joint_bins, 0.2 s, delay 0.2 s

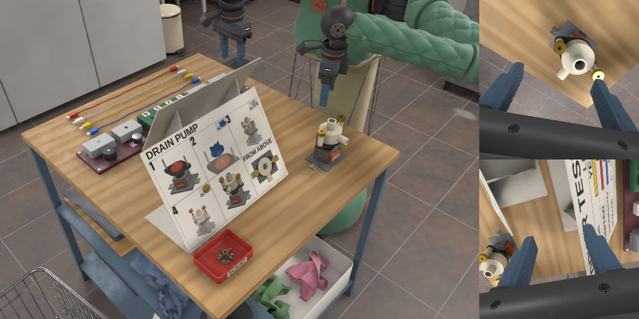R joints 117 31 -105 103 -68 85 -102, 735 -38 332, 0 0 -100, -18 -98 0, 55. L joints 88 54 -73 119 96 -104 -11, 666 241 273, 0 0 -100, -97 -24 0, 80. Torso joints 692. Base. Camera 1681 646 948, -62 -43 -65, -57 82 0

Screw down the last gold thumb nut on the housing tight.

128 128 128 128 128 128 128 127 128 128 128 128 128 128 128 185 128 128 128 128
